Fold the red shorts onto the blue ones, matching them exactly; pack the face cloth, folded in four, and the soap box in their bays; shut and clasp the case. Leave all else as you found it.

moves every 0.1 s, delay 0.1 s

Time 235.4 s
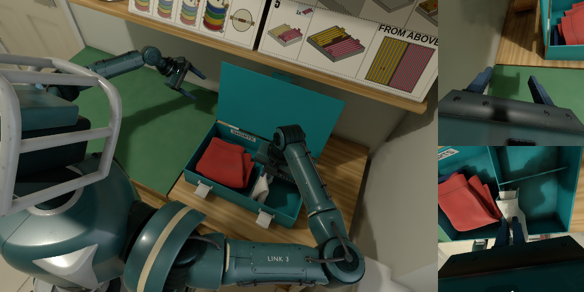C554 R539699364488599506589514456008e560649287 L484695456572569500459543420077e381656415

hold
hold
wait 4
R499502501
R499504501
R500505501
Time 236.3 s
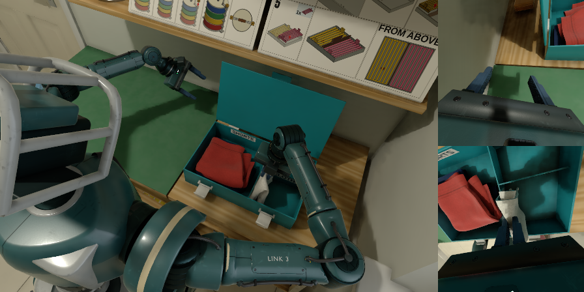C554 R539700364488599506589514456008e560650287 L484695456572569500459543420077e381656415

R502505500
R507504498
R512502495
R514500493
R514501493
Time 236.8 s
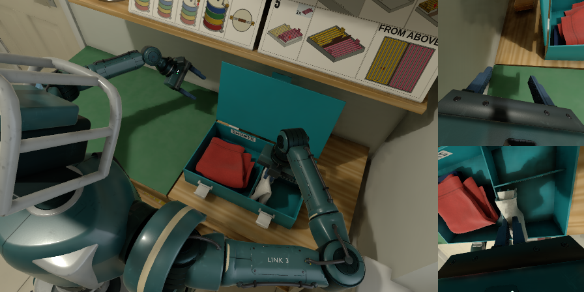C554 R543701362488599506589514456008e560650284 L484695456572569500459543420077e381656415

R513502493
R513503493500500499500
R513504493499500498500
R513506493499500498500
R513507493499501498500
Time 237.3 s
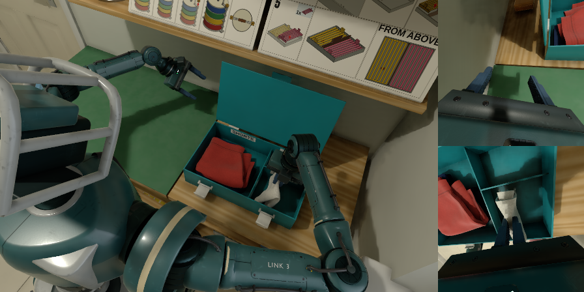C554 R550703359490599505589511456008e560649281 L484695456572569500459543420077e381656415

R513507493499500498500
R513507493499500498500
R512508494499500497500
R511509495499500497500e500497498
R511510495498500497500
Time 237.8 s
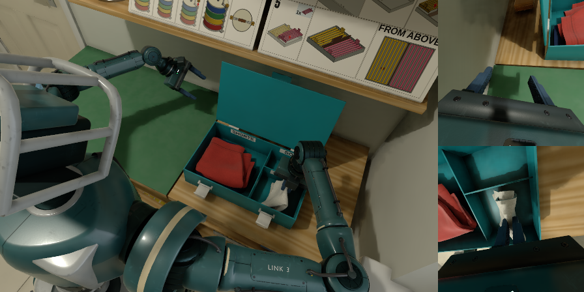C554 R557708355494600503589507456008e560649278 L484695456572569500459543420077e381656415

R511510494498500496500
R510511494498500496500
R508512496499500497500
R506514498499500498500
R503515498499500498500
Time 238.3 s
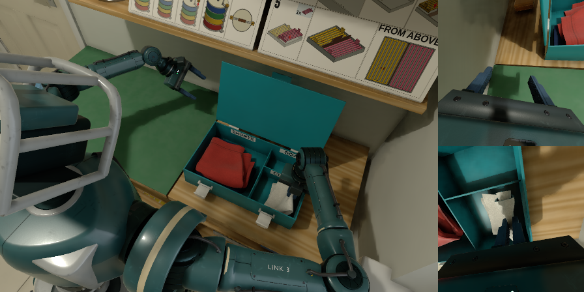C554 R562714353499600501590501455008e560650278 L484695456572569500459543420077e381656415

R501516499
R499515500
R497514502
R496512502
R496510502
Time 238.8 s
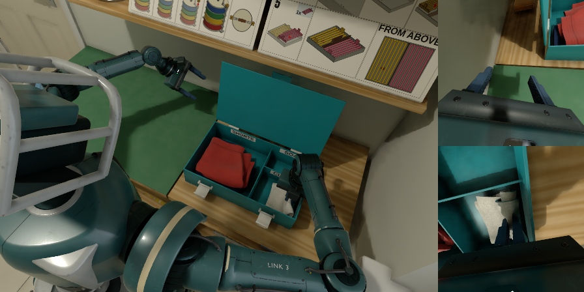C554 R561721353500600500590500456008e559652279 L484695456572569500459543420077e381656415

R496508502
R497506501
R498504500
hold
hold
R500499499
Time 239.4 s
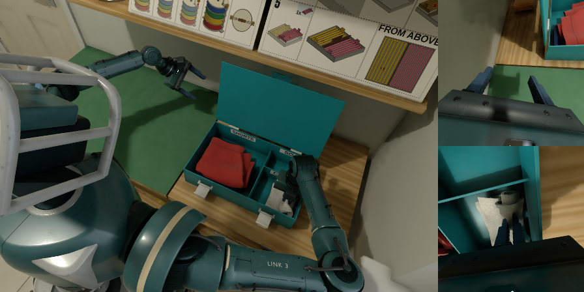C554 R560723354500600501590500455008e559653280 L484695456572569500459544420077e381656415

R500495500
R500491500
R499487500
R499482500
R498478501499500500500
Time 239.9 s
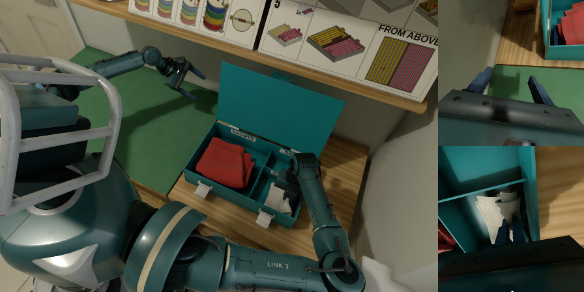C554 R560720354500600500590500456008e559652280 L484695456572569500459543420077e381656415

R496478502500500501500
R494479503501500503500
R493479504501500504500
R492479504501500504500
R492479504502500504500
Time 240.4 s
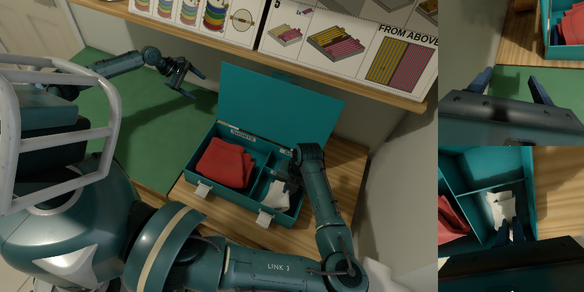C554 R557707355496600501589504456008e560649279 L484695456572569500459543420077e381656415

R492480503502500504500
R491480504502500505500
R489480506503500505500
R488480506503500506500
R488480506503500506500
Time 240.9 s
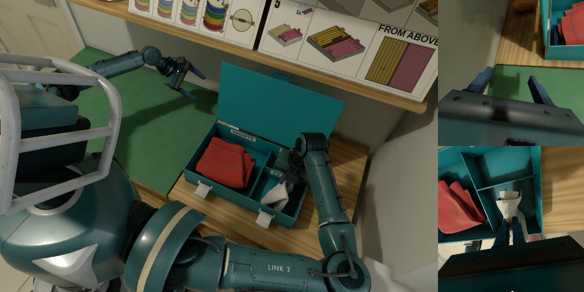C554 R552697358488599506589514456008e560647280 L484695456572569500459543420077e381656415

R488481507503500507500e501494501
R487481507504500507500
R485484508504500507500
R482488509504500507500
R480492511504500508500
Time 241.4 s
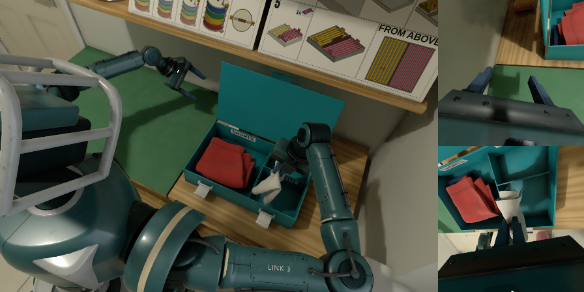C554 R545687361476596512586526457008e560645281 L484695456572569500459543420077e381657416

R479494511503500508500
R479496510503500507500
R480499510503500507500
R481503509503500506500
R483508508502500504500
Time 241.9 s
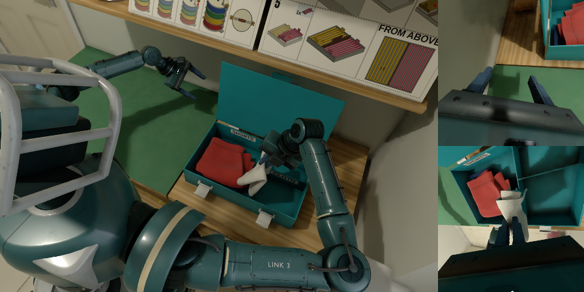C554 R534685367464592517582539459008e560647284 L484695456572569500459544420077e381657416

R488512506
R494513503501500501500
R498511501
R499509500
hold
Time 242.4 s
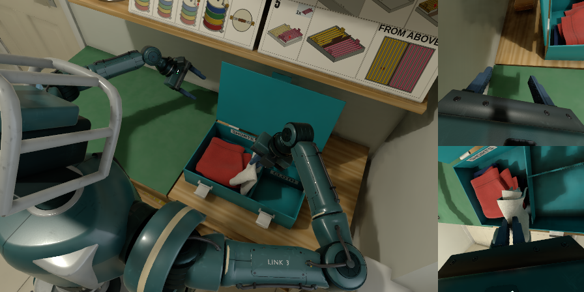C554 R529691369462591518581542460008e560649285 L484695456572569500459543420077e381657416

R500501500
hold
hold
hold
hold
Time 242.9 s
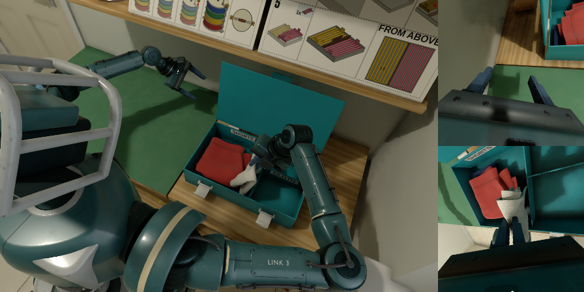C554 R529691369462591518581542460008e560649284 L484695456572569500459543420077e381657416

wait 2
R502502499
R504504499500500500500
R506506498499500499500
R507507497499500498500
R509509496499500498500
R511510495499500497500
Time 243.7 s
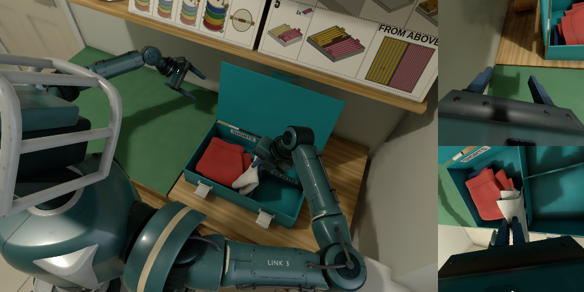C554 R532694368464592517582540459008e560650284 L484695456572569500459543420077e381657416

R512510494499500497500
R512509494499500496500
R512509494498500496500
R512508493497500496500
R513509493498500496500
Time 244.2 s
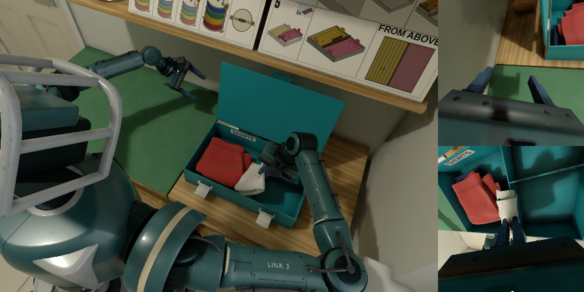C554 R538699365470594515585533458008e560650281 L484695456572569500459543420077e381657415

R513509494498500495500
R512510494497500495500
R510511495497500495500
R510512495497500494500
R510512495497500494500
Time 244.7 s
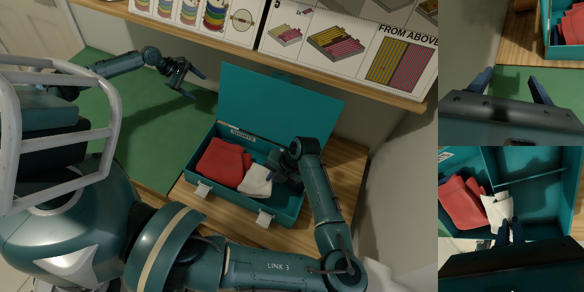C554 R545705362478597511587525457008e560650281 L484695456572569500459543420077e381657416

R509513495497500494500
R508513496498500494500
R506514497498500494500e500499502
R505515497497500495500
R504515498497500495500
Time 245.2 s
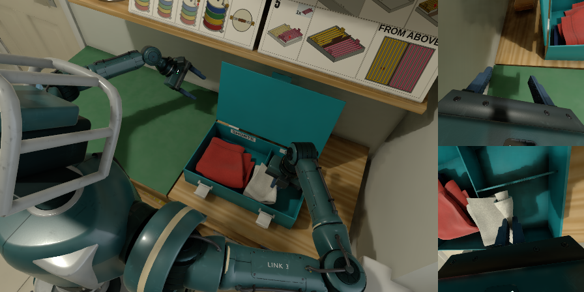C554 R549712359488599506589514456008e560651281 L484695456572569500459544420077e381656415

R504516497497500495500
R505515498498500495500
R505514498498500496500
R506513497498500496500
R508513496499500496500
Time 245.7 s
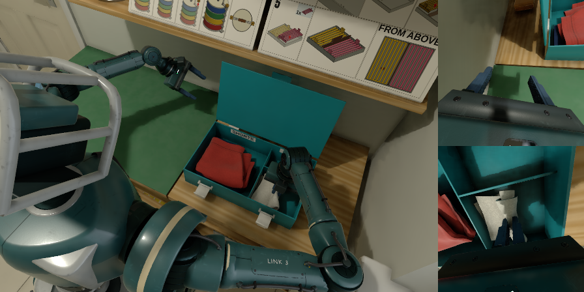C554 R551720358495600502590505456008e559653283 L484695456572569500459543420077e381656415

R510511495499500497500
R512509494499500498500
R512506494
R511504494499500499500
R509501496
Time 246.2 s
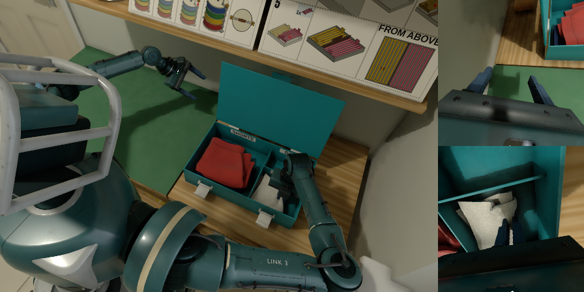C554 R557724356499600501590502456008e559653281 L484695456572569500459543420077e381656415

R506500497499500498500
R503500498
hold
R501500500500500500500
hold
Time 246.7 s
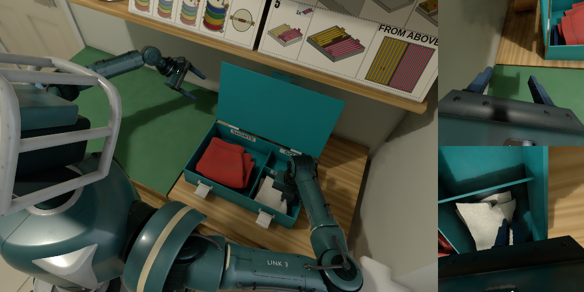C554 R559724355500600500590500456008e559653281 L484695456572569500459543420077e381656415

hold
R501501499499500499514
R502501499499500499512
hold
hold
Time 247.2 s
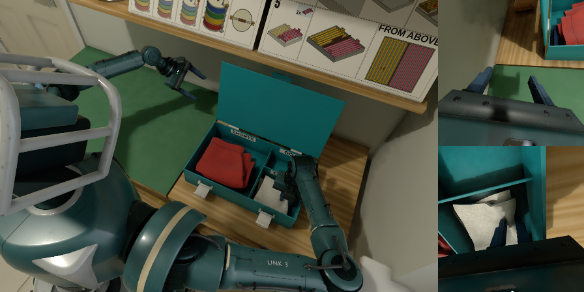C554 R559725354500600499590500456020e559653281 L484695456572569500459543420077e381656415

hold
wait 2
R502499499
R504498497
R505496497
R505495497501500500500
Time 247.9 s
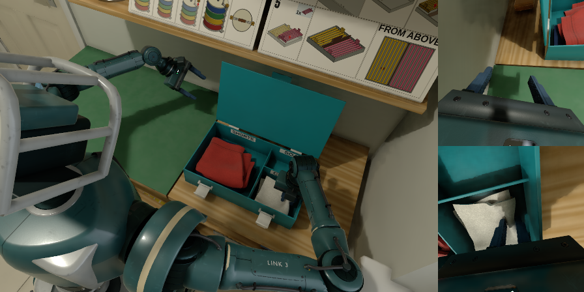C554 R561724354500600499590500456020e559653280 L484695456572569500459543420077e381656415

R503491498
R501487499
R500484501
R500485501
R500486501
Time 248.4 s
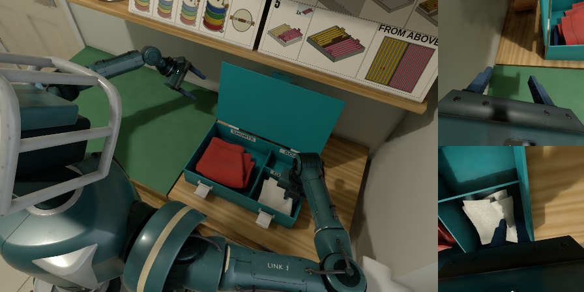C554 R562718353500600500590500456020e559651279 L484695456572569500459543420077e381656415

R499486501
R499486501
R499486501
R500485500
R499485501
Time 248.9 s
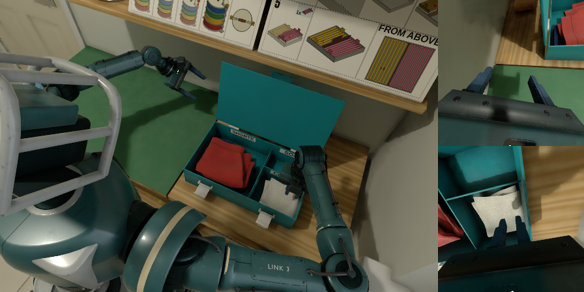C554 R561710354500600500590500456020e560649278 L484695456572569500459543420077e381656415

R499486501
R499486501
R499487501
R499489501
R499492500
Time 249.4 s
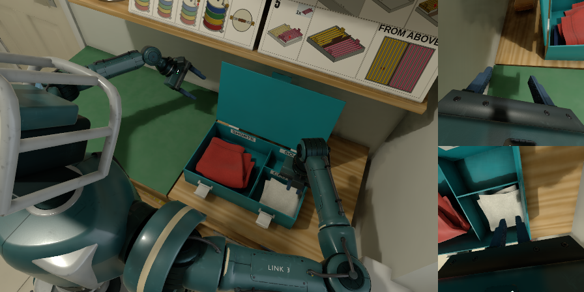C554 R561703354500600500590500456020e560648279 L484695456572569500459543420077e381656415

R500494500
R500497500
hold
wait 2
R502500500500498499540
R505499499501495499540
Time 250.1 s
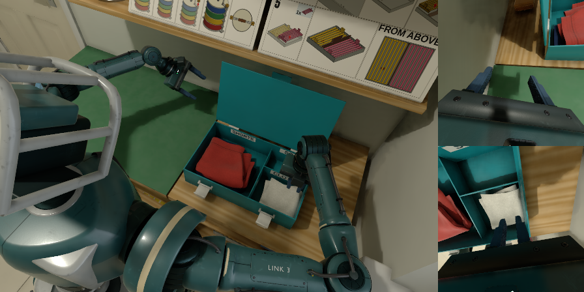C554 R561701354500600500590500456020e560647279 L484695456572569500459543420077e381656415

R508497499501492498540
R510495498502489498540
R512495499502486497540
R514495499503485497540
R514495500503484497540
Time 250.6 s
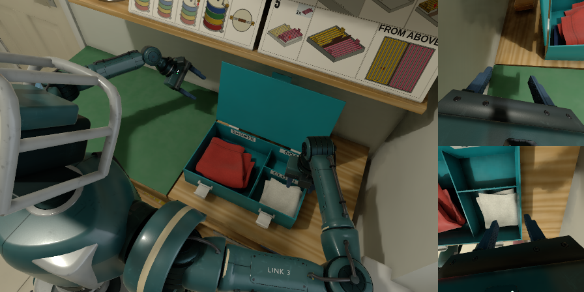C554 R565699353503600503596498471059e560647277 L484695456572569500459543420077e381656415

R515496500503483497540
R515496500503483497533
R514497500503484497500
R514498501503484497500
R514498502503484496500
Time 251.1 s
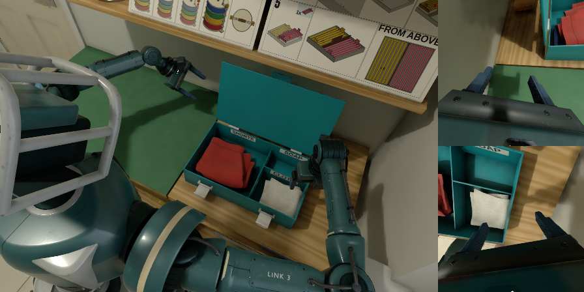C554 R572697354507599510600493501104e559645273 L484695456572569500459543420077e381656415

R513498503502484496500
R512499503502484495500
R512500503503484495500
R513500503503485494500
R512499504503485493500
